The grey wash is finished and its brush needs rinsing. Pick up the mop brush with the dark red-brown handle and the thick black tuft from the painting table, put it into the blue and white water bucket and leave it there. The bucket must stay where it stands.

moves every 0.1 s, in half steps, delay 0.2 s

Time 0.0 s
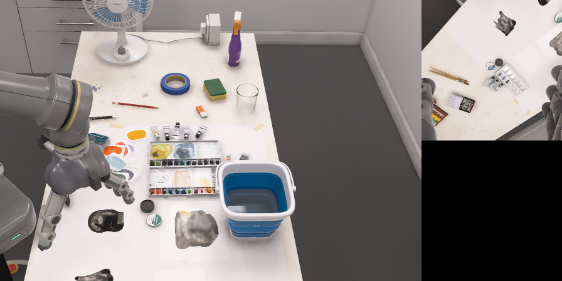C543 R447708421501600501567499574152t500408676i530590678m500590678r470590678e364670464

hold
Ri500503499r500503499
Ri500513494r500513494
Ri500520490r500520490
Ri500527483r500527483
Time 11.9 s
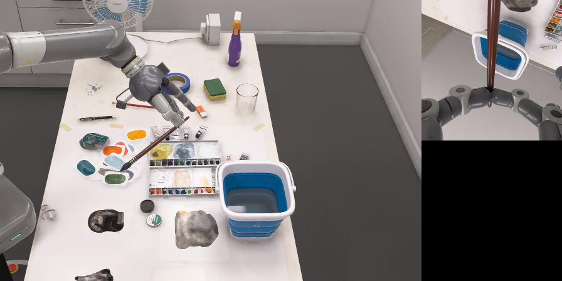C543 R497730517570564468505541591000t500486658i530595676m500508661r470594676e371672482

R600470451520518465500
R603472449520516467500
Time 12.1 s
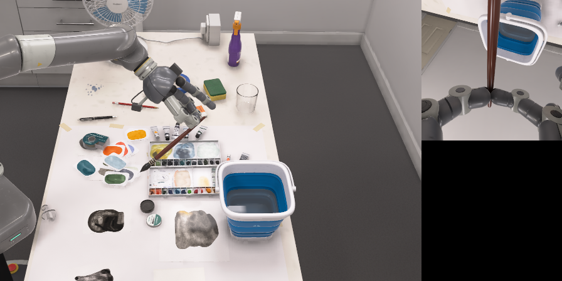C543 R508726512574558466517533593000t500486658i530595676m500508661r470594676e376673482

R606474451520514467500
R606478451520512469500
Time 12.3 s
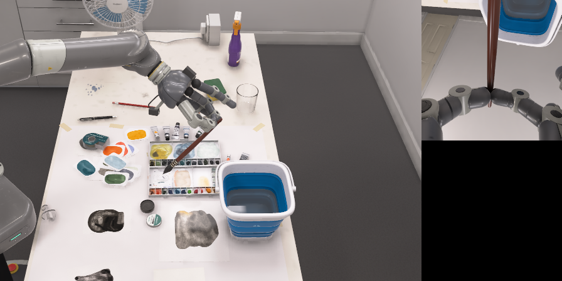C543 R519722506579551465527523593000t500486658i530595676m500508661r470594676e381675482

R604482453520512469500
R604488457519510471500
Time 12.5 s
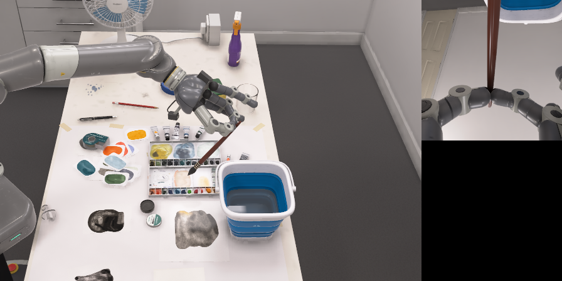C543 R534719499583543463536509593000t500486658i530595676m500508661r470594676e388678482

R606496461519508473500
R600516461513504479500
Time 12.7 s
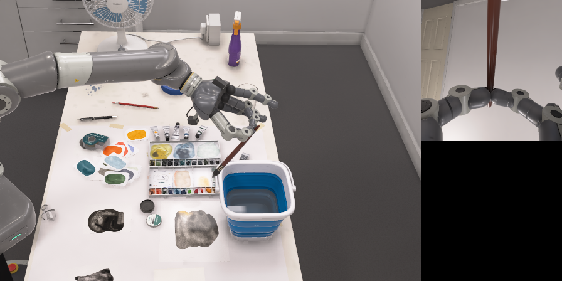C543 R543718496585538463540501592000t500486658i530595676m500508661r470594676e396682482

R592542462507502484500
R571574471504500490500
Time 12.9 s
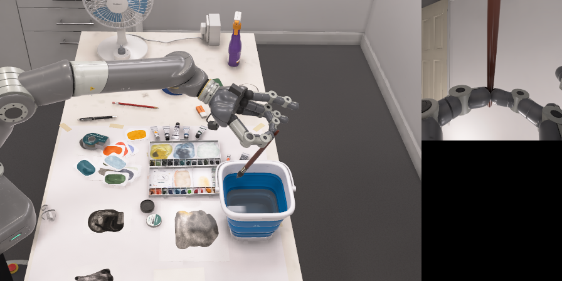C543 R554719491586534462542492590000t500486658i530595676m500508661r470594676e404687482

R545600482
R520608491
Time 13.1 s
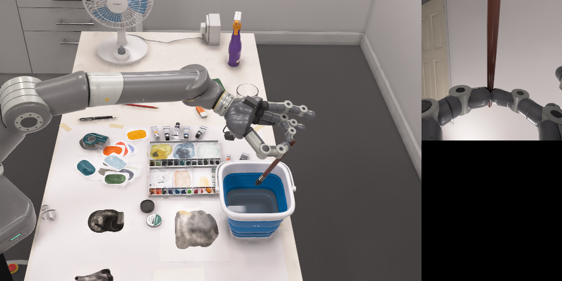C543 R562726487587531462543489590000t500486658i530595676m500508661r470594676e410693482

R506606496
R500598500
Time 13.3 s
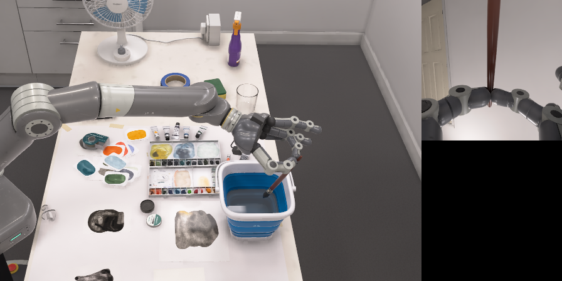C543 R565741486588531463542488590000t500486658i530595676m500508661r470594676e414696482

R498586502
R498572502
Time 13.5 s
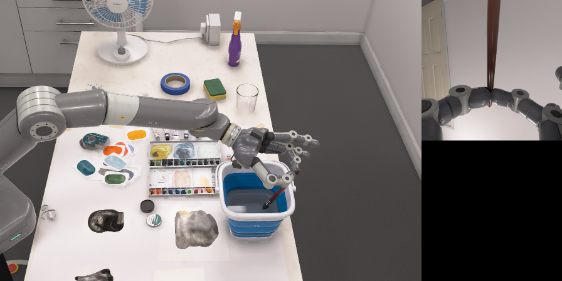C543 R565749486588530463542488590000t500486658i530595676m500508661r470594676e416698483

R498558502
R500544502
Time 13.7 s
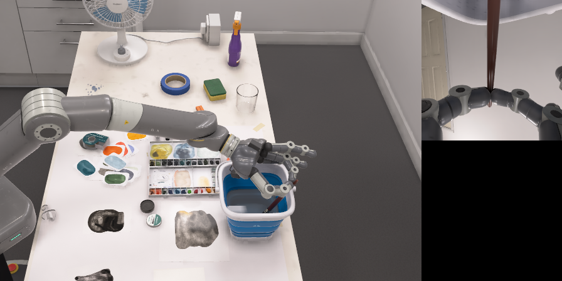C543 R565757486588530463542488590000t500486658i530595676m500508661r470594676e418700484

R498532500
R498518498
